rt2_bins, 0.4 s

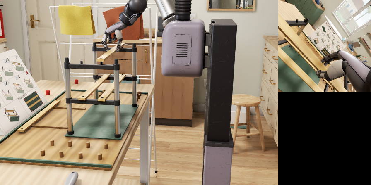R 318 52 310, 0 0 -100, 100 0 0, 22, tips 13 23 105, 20 57 105, 5 57 105, -8 37 47. Base. Camera -18 1513 556, 15 -95 -27, -99 -16 0

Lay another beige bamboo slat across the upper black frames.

0 129 128 123 128 128 128 233 128 128 128 128 128 128 128 128 128 128 128 128 128 128 128
